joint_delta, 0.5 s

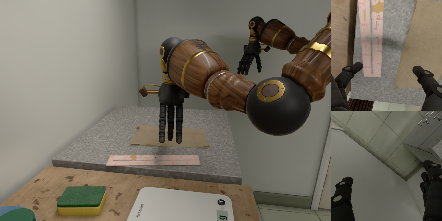R joints 53 0 61 0 -114 -90, 699 -236 187, 0 0 -100, 0 100 0, 126, tips 0 -75 145, 23 74 147, 0 74 147, -23 74 147. L joints 7 45 102 47 -102 153, 481 461 95, 6 0 -100, 81 -59 5, 96, tips 0 60 145, 23 -103 129, 0 -54 146, -23 -102 129. Torso joints 859. Camera -72 866 373, 78 -55 -31, -57 -82 0

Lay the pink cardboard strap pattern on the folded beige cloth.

R500501500501501500500 L468583456588557492472t500486499i500500500m500515493r500500500
